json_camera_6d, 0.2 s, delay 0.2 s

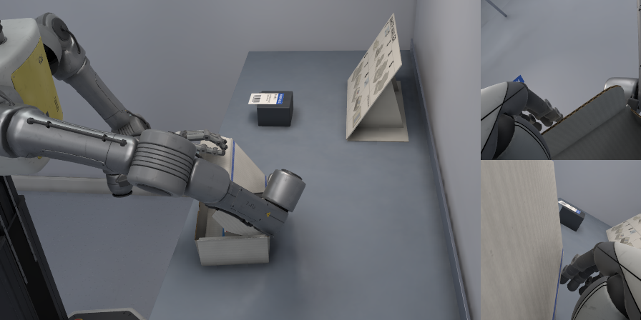R 84 122 1454, -5 68 73, 13 -72 68, 89, tips 10 -2 134, 25 104 135, 7 103 135, -11 104 131. L -77 15 1371, 86 46 22, -50 69 52, 104, tips 9 10 133, 24 -108 136, 7 -113 136, -12 -113 132. Base. Camera 988, -8 -83 -56
{"right": {"position": [0.084, 0.122, 1.454], "rotation": [-0.991, -0.125, 0.053, 0.128, -0.723, 0.679], "gripper": 0.089, "thumb": [0.010, -0.002, 0.134], "index": [0.025, 0.104, 0.135], "middle": [0.007, 0.103, 0.135], "ring": [-0.011, 0.104, 0.131]}, "left": {"position": [-0.077, 0.015, 1.371], "rotation": [-0.086, 0.558, -0.825, -0.498, 0.693, 0.521], "gripper": 0.104, "thumb": [0.009, 0.010, 0.133], "index": [0.024, -0.108, 0.136], "middle": [0.007, -0.113, 0.136], "ring": [-0.012, -0.113, 0.132]}, "base": [0.000, 0.000, 0.000]}

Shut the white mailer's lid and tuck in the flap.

{"right": {"position": [0.084, 0.122, 1.454], "rotation": [-0.991, -0.126, 0.053, 0.128, -0.723, 0.679], "gripper": 0.089, "thumb": [0.010, -0.001, 0.134], "index": [0.025, 0.104, 0.135], "middle": [0.007, 0.104, 0.135], "ring": [-0.011, 0.105, 0.131]}, "left": {"position": [-0.097, 0.011, 1.361], "rotation": [-0.162, 0.522, -0.838, -0.764, 0.471, 0.441], "gripper": 0.104, "thumb": [0.008, 0.010, 0.133], "index": [0.025, -0.111, 0.135], "middle": [0.007, -0.113, 0.136], "ring": [-0.012, -0.113, 0.132]}, "base": [0.000, 0.000, 0.000]}
